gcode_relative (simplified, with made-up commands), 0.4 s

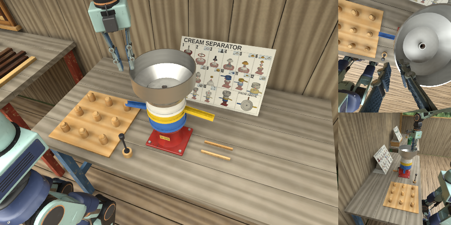R 364 -272 404, 1 -4 -100, 49 -87 5, 22. Base. Camera -126 -649 815, 61 30 -73, 38 -92 -7

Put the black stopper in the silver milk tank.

G91 G1 X-43.6 Y18.0 Z-13.6 A0.8 B0.3 C0.0 S22.0
